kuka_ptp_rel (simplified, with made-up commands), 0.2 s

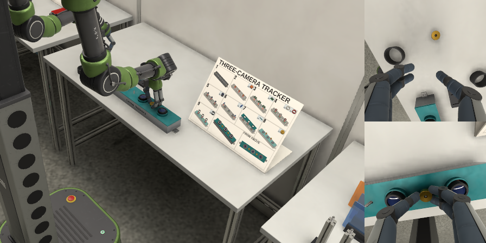R joints -7 3 77 40 -75 93, 470 -105 62, -1 -2 -100, -8 -100 2, 16, tips 0 -17 144, 12 15 146, -12 16 146. L joints 18 1 85 29 -57 131, 515 315 102, 0 0 -100, 93 -36 0, 43, tips 0 31 145, 12 -30 146, -12 -30 147. Torso joints 816. Base. Camera -490 -1139 1123, 58 51 -63, 71 -70 8

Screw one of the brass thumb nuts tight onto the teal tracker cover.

R: PTP_REL {A1 -3.04, A2 -3.41, A3 3.87, A4 -9.29, A5 14.98, A6 25.68}
R: GRIP(0.9)
L: GRIP(43.5)
